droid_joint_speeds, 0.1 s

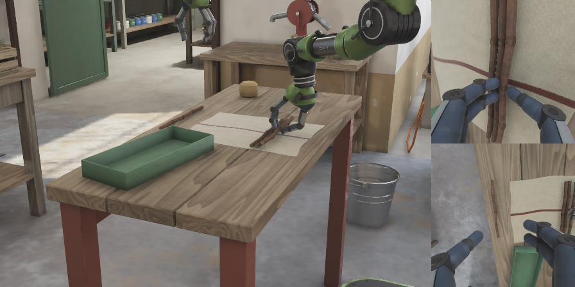R joints -16 36 65 -11 -63 -162, 725 -56 265, 0 0 -100, -100 0 0, 60, tips 0 -39 146, 12 38 147, -12 38 147. L joints -38 -1 79 6 -86 37, 418 3 28, 50 0 -87, -87 0 -50, 10, tips 0 13 144, 12 -14 146, -12 -13 146. Torso joints 799. Base. Camera -87 1468 511, 42 -85 -33, -90 -44 -1

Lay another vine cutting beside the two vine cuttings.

[0.00, 0.00, 0.00, 0.00, 0.00, 0.00, 0.52, 0.000, 0.000, 0.000, 0.000, 0.000, 0.000, 0.000, 0.000, 0.000, 0.00, 0.00, -0.02, 0.00, 0.02, -0.01, 1.00, 0.000, 0.025, 0.014, 0.000, -0.024, 0.010, 0.000, -0.027, 0.011, 0.000, 0.000, 0.000, 0.00]
